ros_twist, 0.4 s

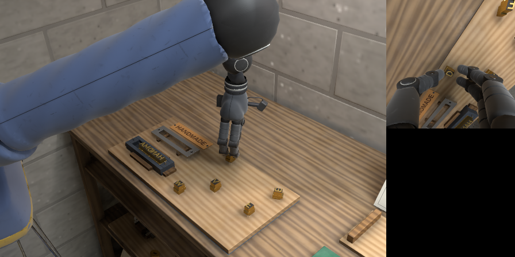R 725 -132 75, -7 -2 -100, -71 -70 6, 27, tips 0 -26 177, 15 24 178, -15 24 178. Camera 226 -997 829, 33 75 -57, 90 -44 -6

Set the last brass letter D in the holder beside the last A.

twist: {linear: {x: 0.001, y: 0.002, z: -0.011}, angular: {x: 0.00, y: 0.00, z: 0.00}}
gripper: {position: 0.028}
thumb: {thumb_x: 0.000, thumb_y: 0.000, thumb_z: 0.000}
index: {index_x: 0.000, index_y: 0.000, index_z: 0.000}
middle: {middle_x: 0.000, middle_y: 0.000, middle_z: 0.000}
